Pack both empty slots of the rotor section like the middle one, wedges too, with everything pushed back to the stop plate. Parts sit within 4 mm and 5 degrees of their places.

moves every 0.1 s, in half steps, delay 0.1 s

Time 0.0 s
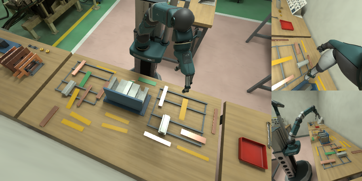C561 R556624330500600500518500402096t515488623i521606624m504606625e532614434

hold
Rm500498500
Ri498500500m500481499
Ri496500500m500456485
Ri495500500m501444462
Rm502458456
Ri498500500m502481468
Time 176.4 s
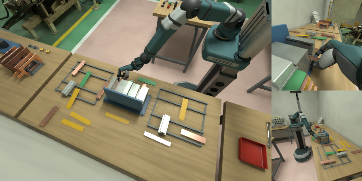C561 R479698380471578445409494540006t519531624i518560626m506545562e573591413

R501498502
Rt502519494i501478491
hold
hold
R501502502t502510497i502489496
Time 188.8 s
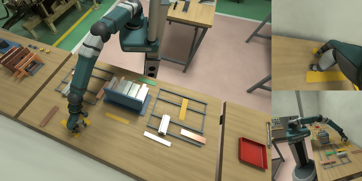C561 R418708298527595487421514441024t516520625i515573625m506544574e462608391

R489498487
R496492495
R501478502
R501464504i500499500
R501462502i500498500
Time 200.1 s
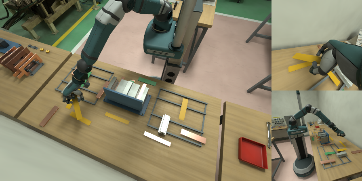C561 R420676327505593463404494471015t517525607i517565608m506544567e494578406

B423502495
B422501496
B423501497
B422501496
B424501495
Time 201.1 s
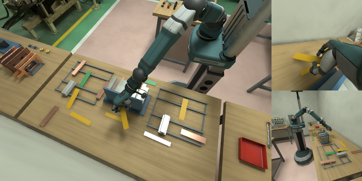C561 R489676312503593463403494475015t517525607i517565608m506544567e566578387

B441501497
B446500497
B451500497
B457500497
B462500497
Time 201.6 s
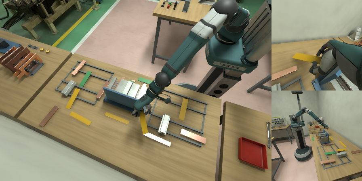C561 R514676306503593463403494477015t517525607i517565608m506544567e594578379

B468500498
B474500498
B481500498
B488500498
B494500498
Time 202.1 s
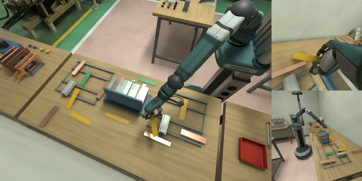C561 R527676302502593463403494477015t517525607i517565608m506544567e608578374

hold
hold
R493492523496506499500 B500500500
R484484547493514498500
R478474573489520499500
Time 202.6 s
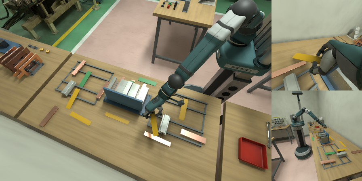C561 R526675305502592462402494480015t517525607i517565608m506544567e610577375

R475470589487524500500
R475468597485528499500
R476466601485528499500t500502498
R479468602483528499500m500500499
R482470605483530499500t500503498i501496499
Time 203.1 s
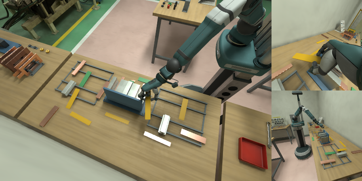C561 R520667327492587451400493504015t517525606i517565608m506544567e610567385

R487476606483530499500m500501498
R488486605484528501500t500503499i501495498m500501498
R492510602484528501500i501494497m500501497
R495534592485526501500t500503498
R498560570490518501500
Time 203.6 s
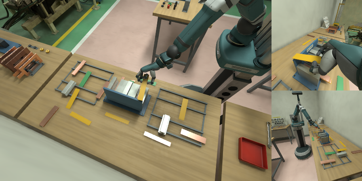C561 R517665353478578442405495530015t518526607i518566609m506545564e611560397

R499570547494512502500t499501498i500496498
R500558525496506501500t499500499i500497499m500499502
R500538513498504501500m500499503
R500518506i501496498m500499503
R499508504m500500502
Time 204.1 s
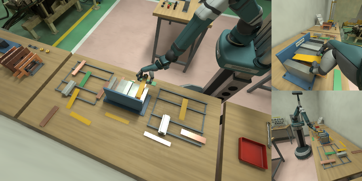C561 R517678361472575440408496538015t517525606i517566609m506544565e605567399

hold
Ri500497499
hold
hold
R500506500499500504500
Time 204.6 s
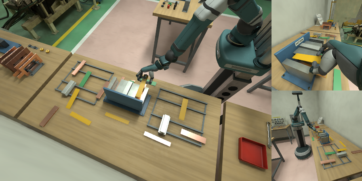C561 R517678361472575441408496538015t517525606i517566608m506544567e604568399

R502514499497500509500
R502530499495500510500
R502542499494502506500
R500548500492504503500
R501546502492504503500
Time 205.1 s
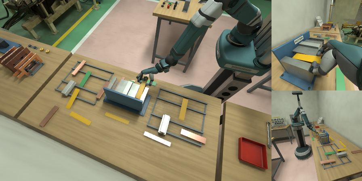C561 R517685361467572438408492539015t517525606i517566608m506544567e601573397

R501532502
R500518500
R502506499
R502502499502498499500
R503500501506498498500m500500501
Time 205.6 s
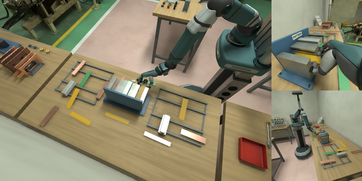C561 R517691361466570437409492540015t517525606i517566608m506544567e597579396

R500502500506498498500
R500502500506498498500t499501499
R500502500506496498500
R500506500504498499500
R500510500499500498500
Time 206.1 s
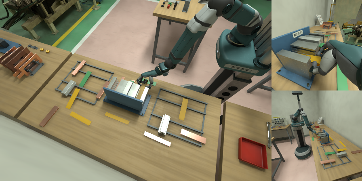C561 R517692361469573440408492538015t517525606i517566608m506544567e598578396

R500514500497502499500
R500514500497502497500
R501514502499502492500
R499512503503502489500
R499508503503500491500
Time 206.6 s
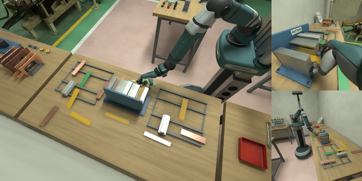C561 R517695361471574439408496539015t517525606i517566608m506544567e597581396

hold
R500500500
hold
Ri501498499
Rt500501500i500499500
Rt500499500i500501500
Rt499496500i499503500
Rt499494501i499506500
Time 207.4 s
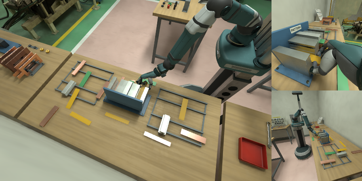C561 R517696361473575440408498539015t517525606i517566608m506544567e597580396

Rt500497500i499507499m500500503
Rm500499505
Rm500499505
Rm500500504
hold
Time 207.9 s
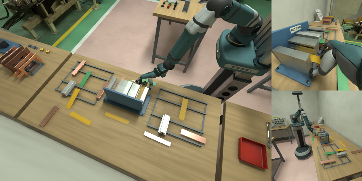C561 R517696361473575440408498539023t516521606i516573607m506543572e597580396

R501500504i500499500
R504500513502500499500
R510502524506500498500
R513502532508500497500
R514500531508500497500
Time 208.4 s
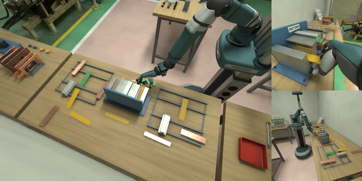C561 R518696365474577442408498539023t517521606i517573607m506544574e597579397

R509498520
hold
hold
hold
Rt500505500i500495500
hold
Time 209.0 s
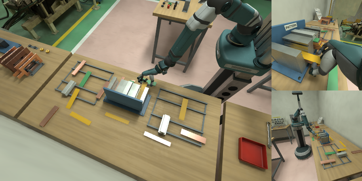C561 R520696368474579444408498539022t517521606i517572607m506544574e597578399

hold
Ri501495500
Rt501502500i501495500
Rt500497500i501495500
Rt500500499i500499499
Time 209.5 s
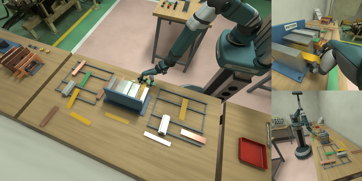C561 R520696368474579444408498539015t517525607i518566608m506544574e597578399

Rt500503498i500498498m500500498
Rt500504499i500498498m500500497
Rt500504499i500496498m500500497
R499500498i501494498m500500497
R496500493498500501500m500500497
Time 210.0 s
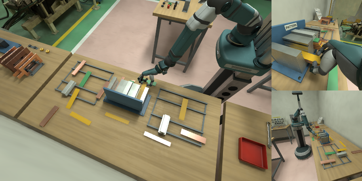C561 R520696368475579444408498539014t517526606i517566608m506544571e597578399

R493500485496500501500i501495499m500500497
R491500478494500502500
R490500476494500502500i501495498m500500497
R491500480496500501500
R493500485496500501500
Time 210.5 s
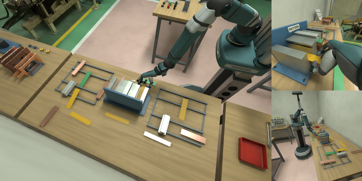C561 R518696363474577441408498539014t517526607i518566608m506544567e597579397

R494500489m500500497
R497500492498500501500
hold
Rm500501499
hold
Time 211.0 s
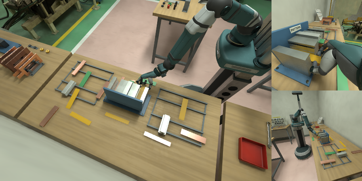C561 R517696361473575440408498539015t517526607i518566608m506545563e597580396

hold
Rt500501499i500497499
Rt500499500i500499500m500499500
R498500501t500498500i500502500
Rt500495501i500505500
Rt499492501i499510500m500500503
Rt499493500m500500506
R501500502m500499507
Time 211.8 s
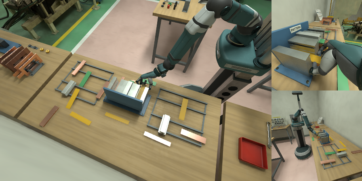C561 R517696361473575440408498539021t517521607i517571608m506544563e596580396

Rt500499499m500499507
Rm500500505
Rm500501504
R501498504
R507494515502500499500m500500501
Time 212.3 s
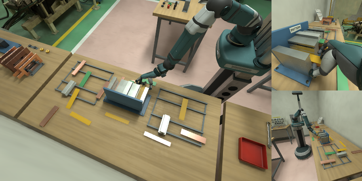C561 R517696362473575440408498539028t516517606i517576608m506543573e596580396

R511486526503502501500
R509466520
R504448507
R502446499
R500456500
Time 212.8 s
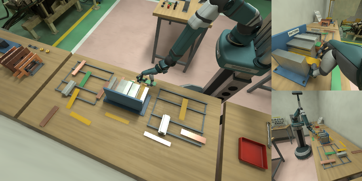C561 R519690365472576441408497540028t516517606i517576608m506544574e599574399

R500476500
R500490500
hold
hold
Ri499500500
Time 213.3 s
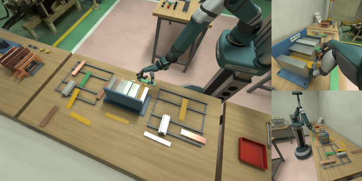C561 R519684365472576441408497540028t516517606i516576608m506544574e602570399

Rt501498504i499503505
Rt503491513i498512514
Rt499481517i499522516
Rt498476512i500524509
Rt498480504i501515502
Rt500488500i501507499
Rt499495500
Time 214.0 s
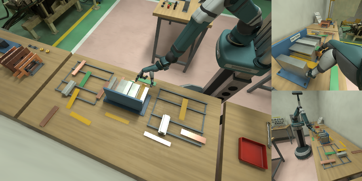C561 R519684365472576441408497540066t516493624i515604624m506544574e602570399

Rt499498500
hold
hold
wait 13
R485486505502500499500t500511502i500485502
R468472511506500498500t500514502i500482502
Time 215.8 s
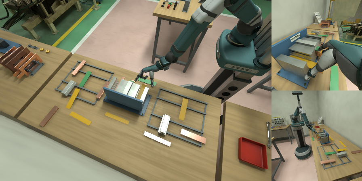C561 R519684365472576441408497540072t515488623i515606624m506544574e602570399

R444472521508500497500t500513501i500484501
R428482530509502497500t500508500i500489500
R415492537511502496500i500488500
R412496540513500496500t500503498i500489500
R415498543513500496500t500508499i500495500
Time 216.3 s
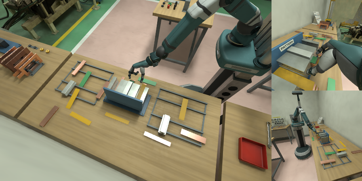C561 R502679372474581448409497540044t515503625i515581626m506544574e600572403

R420500545511502494500t500511500i500497500
R432500542509502495500t500512500
R448500534t500504500i500493499
R473498520504500501500t500502500i500499500
R490498509t500502500i500497500
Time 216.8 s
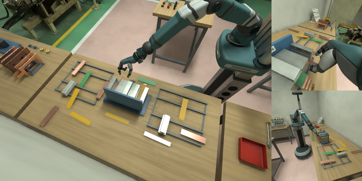C561 R485679381477586455409497541028t515515624i515573625m506544574e593582407

Rt501511499i501492499m500500498
Rt500502500i500502500m500500501
Rm500500501
B506500500
B516500499
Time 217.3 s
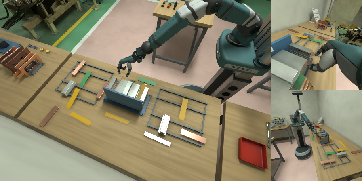C561 R484679382477586455409497540025t515519624i516574625m506543574e593582407

B529500498
B540500496
B550500496
B557500495
B564500495
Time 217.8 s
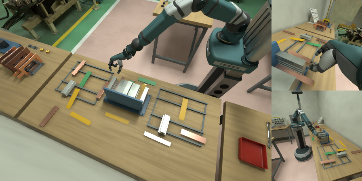C561 R467679390477586455409496541027t515518624i515575625m506543575e578582413

B568499494
B570499494
B569500495
B566500497
B562500495
